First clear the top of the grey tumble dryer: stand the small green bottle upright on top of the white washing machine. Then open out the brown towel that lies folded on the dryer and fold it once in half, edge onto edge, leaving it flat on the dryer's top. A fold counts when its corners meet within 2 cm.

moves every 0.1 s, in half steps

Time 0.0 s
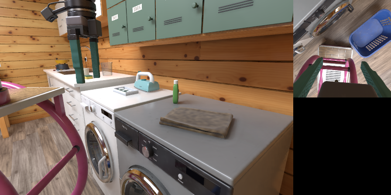C515 R463516358500600500487500401080e398380362

R499498502
R507500512501496498500
R522502529503488495500
R538504548508478491500
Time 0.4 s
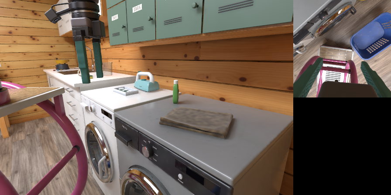C515 R466516362502600502493502400080e399380362

R551504562510472488497
R558506569511468486500
R560506573511466486496
R560506573513466484500
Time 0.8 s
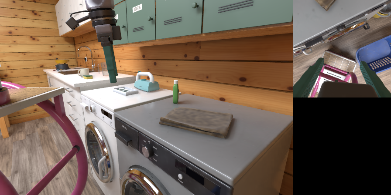C515 R478518376509599511516509402076e406382362

R559506574513466484500
R560506573513466484500
R557506573511468486500
R557506573511468486500
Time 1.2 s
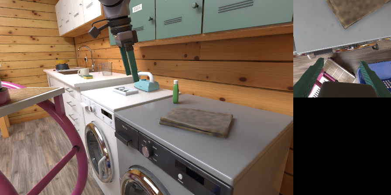C515 R490519390515596522540514409076e416385361

R557506573513466484497
R559506571513466484500
R557504573513468484500
R557504573511468486500
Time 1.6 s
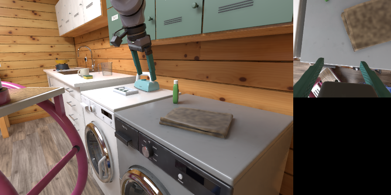C515 R501521403518593532559516421076e427391357

R557504573511466486500
R557506573513466484500
R556506572513468484497
R555504574513468484500
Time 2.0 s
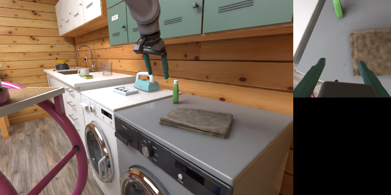C515 R514523420518587545579515441070e440401353

R553504573511466486500
R554504571511466486500
R556506572513468487500
R555504574514468485500
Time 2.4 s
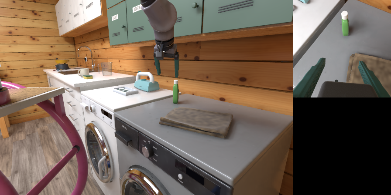C515 R525524433514582555591511460070e453414351

R553504573513466484497
R552504570513466484500
R552506570511468486500
R546504561510472488500
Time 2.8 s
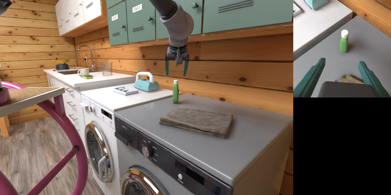C515 R537525449507575565599503486069e465430352

R536502552509478489496
R521500530504486493500
hold
hold
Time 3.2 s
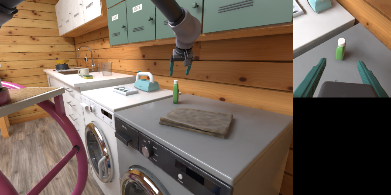C515 R541526454503573568600500495066e470439356

hold
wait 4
R496496502
R496494502
hold
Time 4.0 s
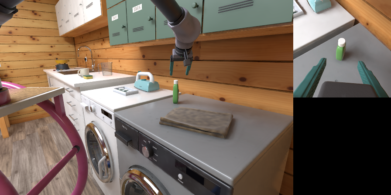C515 R541526454504573568600500495066e470438356

hold
R496500502500502500500
R495508511500508500500
R492518523497516501500
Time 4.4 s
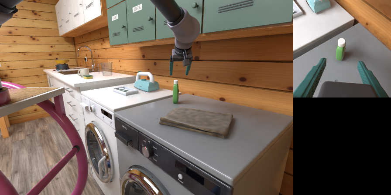C515 R541526455505573568600500492066e470438356

R486528536494526501500
R484536542493532500500
R485540545493534500500
R491544544493530500496
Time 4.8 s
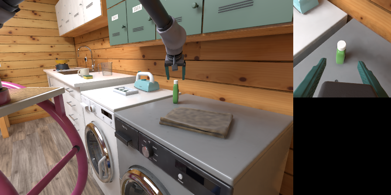C515 R538534463518576562596500473066e468434366

R499548549494520501500
R508558550
R513562549
R516560546501500498496
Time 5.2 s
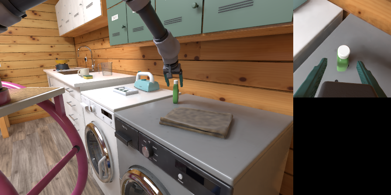C515 R540545473522578559593500464062e470440379

R513552542
R510542533
R504522519
hold
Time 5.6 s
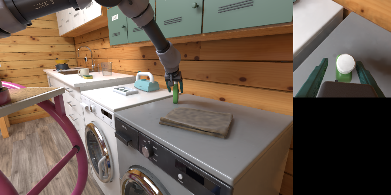C515 R542554480522578559593500464058e473449385

hold
R498496499500500500496
hold
hold
hold
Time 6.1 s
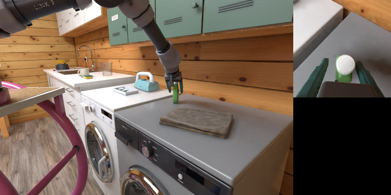C515 R542555480523578559593500464054e473449385

R498498499500500500496
hold
R497496501500500500496
R497496501
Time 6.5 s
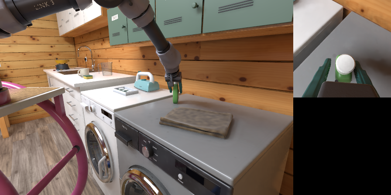C515 R542555480522578559593500464046e473449385

R497496501498500499496
hold
R497496501500500500496
hold
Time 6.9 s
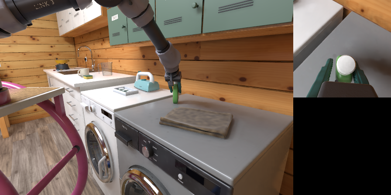C515 R542555480523578558593500464038e472449386

R498498499500500500496
hold
R497496501500500500496
hold
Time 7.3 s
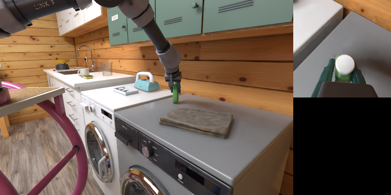C515 R542555480522578559593500464030e472449386

R497496501500500500496
R498498499
R498498499501500498496
hold
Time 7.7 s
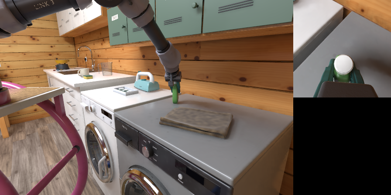C515 R542555480523578559593500464026e472449386

hold
hold
R495470504
R487444508
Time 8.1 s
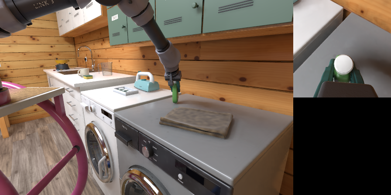C515 R542551480523577559593500464026e472448385

R463430524
R436442540499498502500
R416462555500496500500
R408486562500494500500
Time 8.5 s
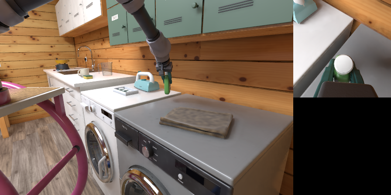C515 R529542489522578559594500466026e466436390

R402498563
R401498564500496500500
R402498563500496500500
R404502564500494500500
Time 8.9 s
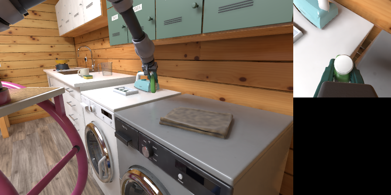C515 R509543502520578560595500468026e460431399

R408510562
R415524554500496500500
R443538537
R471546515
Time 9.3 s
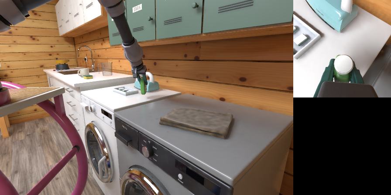C515 R495549511519578560596500471025e455430409

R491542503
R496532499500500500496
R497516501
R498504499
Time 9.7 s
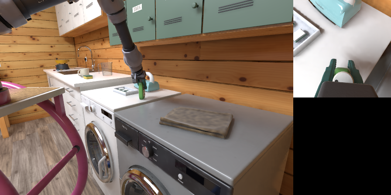C515 R495555512518578560596500471024e457435411

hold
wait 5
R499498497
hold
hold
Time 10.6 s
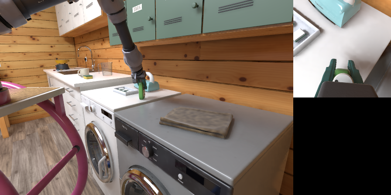C515 R495555512518578560596500471024e457435411

hold
R498498499500500500538
hold
hold
hold
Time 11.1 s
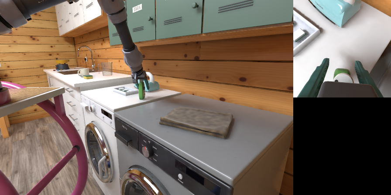C515 R495555511518578560596500471062e457435411

hold
hold
R497486501
R494468498
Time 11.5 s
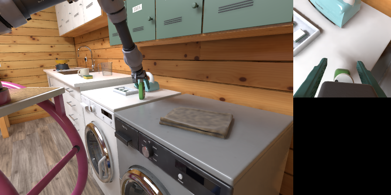C515 R495554511518578560596500471062e457435411

R493446496501500498504
R491428492
R490416493500500500507
R488414492
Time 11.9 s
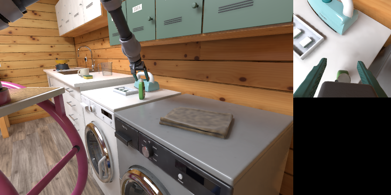C515 R493539510519577560596500471069e452425408

R490424493500500500506
R492442495
R495462497
R497482498
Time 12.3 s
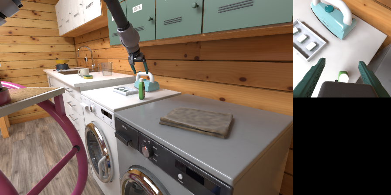C515 R492529509519577560596500470070e446417405

hold
hold
hold
R512502474496502502500
R526504445492504502500
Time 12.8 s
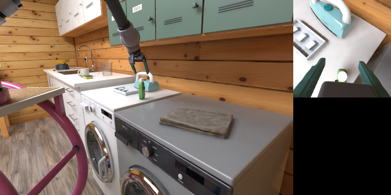C515 R494529506519579559595500470070e446416404

R542508417489506502500e501486472
R546510403488506504503e503486466
R551510395487508506500e507488464
R551510392485508505504
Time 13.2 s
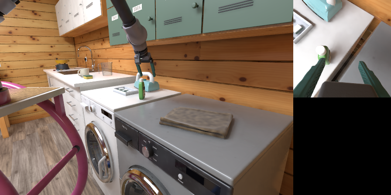C515 R502531489519583552594500466070e447414398

R551510395485508505500
R553512393485508505505
R551510395486508503500
R551510392486508503500
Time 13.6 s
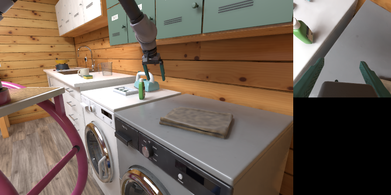C515 R513534468519588542592499461075e449413391

R550510394485508505500
R551510395487508506500
R550510397487508506500
R553510393485508505503
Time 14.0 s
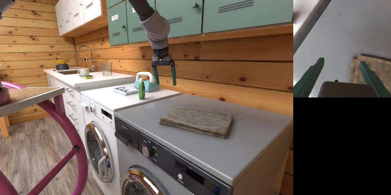C515 R525537443518593532589498455075e452414385

R550510394485508505500
R550510394486506503500
R550510394486508503500
R551510395485508505505
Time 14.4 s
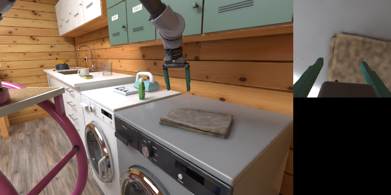C515 R536540422516596521587496451080e455417380

R550510397485508505500
R550510397486508503500
R540506416489506502500
R530504436491504503500
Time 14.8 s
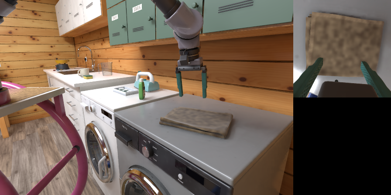C515 R546542403514598512585494447080e460422376

R516500465
hold
hold
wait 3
R496498502
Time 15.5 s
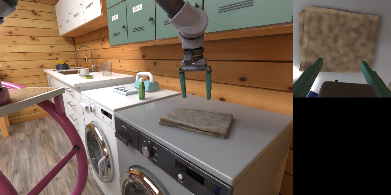C515 R547542400514598511584494447080e461423375

hold
R498496503
hold
hold
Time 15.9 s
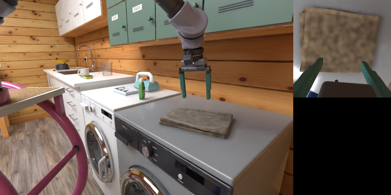C515 R547542400514598511584494447080e461423375

R499518509507500497500
R502540518512500496500
R507564526520500494500
R511570531523500494500e534550462
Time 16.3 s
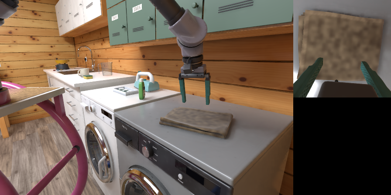C515 R548550404516597518584496447080e464428372

R508566524520502494500e529548466
R504550519515500495500
R501538510
R499534504
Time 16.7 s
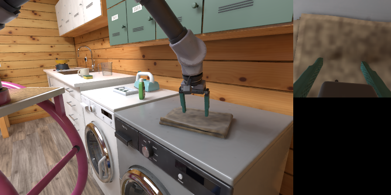C515 R550562407518594529584500446080e469436366

R499532502
R497530501
R497516501
R497506501
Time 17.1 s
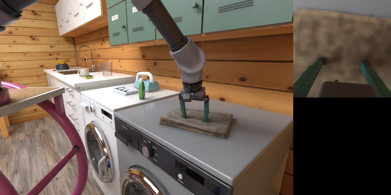C515 R550567408519594529584500446080e471440366

hold
hold
R496504524500504500500
R496504547500508500500
R493502569500512500500
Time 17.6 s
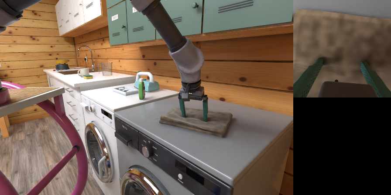C515 R550567412520594529583500444080e471440370

R491502573500512500500
R491502580500512500500
R492504578500512500500
R492504578500514500500
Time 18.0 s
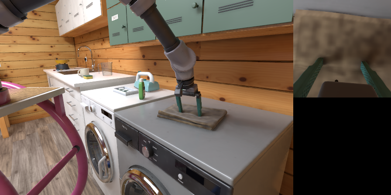C515 R549567426522594527578500437080e470440382

R493502577500514500500
R492502578500512500500
R491504580500512500500
R491502580500514500500
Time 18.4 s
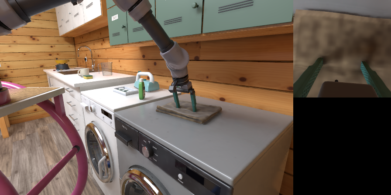C515 R548567441524594525572500430080e467442396

R492502578500514500500
R492502578500512500500
R491504576500512500500
R491504568500512500500
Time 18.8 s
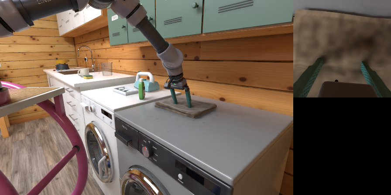C515 R547567456527594522565500424080e462445410

R493502558500510500500
R494502534
hold
hold
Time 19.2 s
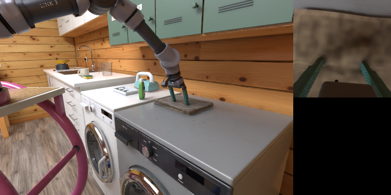C515 R546567464528594521562499421080e460448416

R496478502
R493454507500500500490
R479440529502500497500
R462442551505500496474
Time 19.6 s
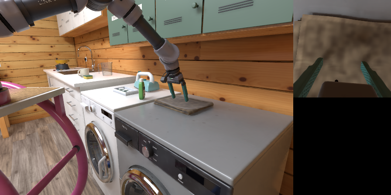C515 R545560466528594521562499421080e457443417

R447452571506500494500
R443462573505502492466
R449474564504500493500
R462480547503500495500
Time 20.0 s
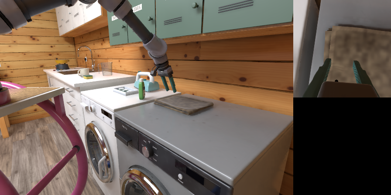C515 R534553480532591525562500421046e448435424

R483488522
R491494511
hold
hold
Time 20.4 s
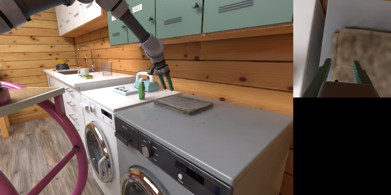C515 R532552483533591525561499421046e446434426

hold
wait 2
R498496496
hold
R499498497
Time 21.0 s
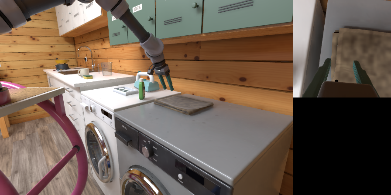C515 R532552483533591526561500421046e446434425

hold
hold
R504522505
R510546511
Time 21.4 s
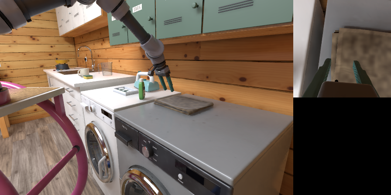C515 R533553483533591526561500421046e447435426

R510556511
R506542506
R503534502501500498500
R500528500
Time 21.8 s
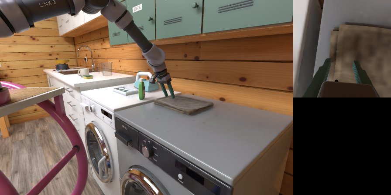C515 R535564485534591526561500421046e450444428

R498518499
hold
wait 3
R498496499500500500496
hold
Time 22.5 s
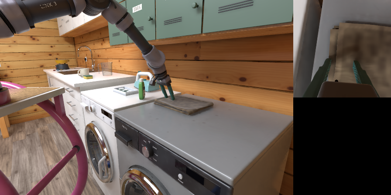C515 R535566485534591526561500421046e451445428

hold
R498498499500500500496
hold
R497498501500500500496
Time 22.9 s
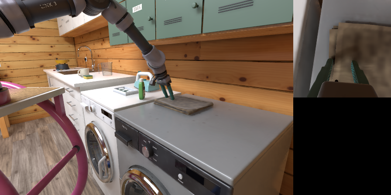C515 R535566485534591526561500421038e451445428

hold
R497498501500500500496
hold
R498496499500500500496
